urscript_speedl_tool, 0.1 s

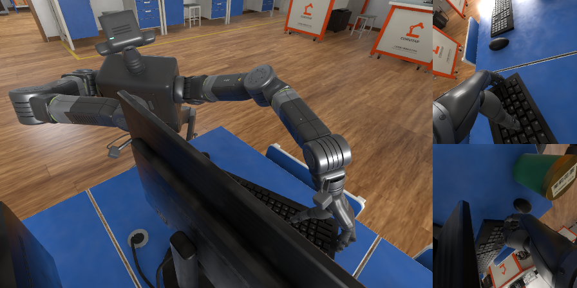R -58 478 453, 79 43 -43, -3 73 68, 0, tips 33 78 94, 28 110 121, 5 40 64, -10 38 59, -22 37 54. L 266 515 284, -26 97 3, -86 -25 45, 96, tips 15 13 123, 21 -106 124, 4 -107 125, -13 -107 121, -28 -105 102. Camera 603, 2 64 77, 100 -4 0

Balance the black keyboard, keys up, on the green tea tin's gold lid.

speedl(in_tool([0.000, 0.000, 0.000, 0.00, 0.00, 0.00]), a=5) # right
rq_move(255) # right
set_thumb([0.000, 0.000, 0.000]) # right
set_index([0.000, 0.000, 0.000]) # right
set_middle([0.000, 0.000, 0.000]) # right
set_ring([0.000, 0.000, 0.000]) # right
set_little([0.000, 0.000, 0.000]) # right
speedl(in_tool([0.000, 0.000, 0.000, 0.00, 0.00, 0.00]), a=5) # left
rq_move(19) # left
set_thumb([0.000, 0.000, 0.000]) # left
set_index([0.000, 0.000, 0.000]) # left
set_middle([0.000, 0.000, 0.000]) # left
set_ring([0.000, 0.000, 0.000]) # left
set_little([0.000, 0.000, 0.000]) # left
